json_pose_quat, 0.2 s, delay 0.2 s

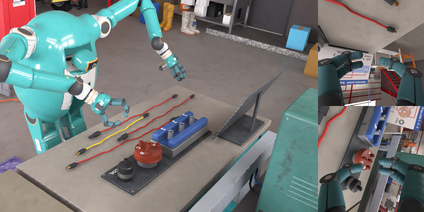R 489 -114 168, 70 47 -55, 41 36 84, 32, tips 0 -25 130, 12 24 131, -12 24 131. L 407 499 145, 66 26 -71, -37 93 0, 33, tips 0 26 130, 12 -24 130, -12 -24 130. Base. Camera 1305 -1166 922, -47 76 -45, 82 57 10
{"right": {"position": [0.489, -0.114, 0.168], "rotation": [0.239, 0.385, 0.790, 0.413], "gripper": 0.032, "thumb": [0.000, -0.025, 0.130], "index": [0.012, 0.024, 0.131], "middle": [-0.012, 0.024, 0.131]}, "left": {"position": [0.407, 0.499, 0.145], "rotation": [0.375, -0.173, 0.908, 0.071], "gripper": 0.033, "thumb": [0.000, 0.026, 0.130], "index": [0.012, -0.024, 0.130], "middle": [-0.012, -0.024, 0.130]}, "base": [0.000, 0.000, 0.000]}

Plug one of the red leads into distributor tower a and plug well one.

{"right": {"position": [0.435, -0.108, 0.110], "rotation": [0.115, 0.620, 0.736, 0.248], "gripper": 0.033, "thumb": [0.000, -0.025, 0.129]}, "left": {"position": [0.372, 0.514, 0.123], "rotation": [0.287, -0.404, 0.864, 0.092], "gripper": 0.032}}
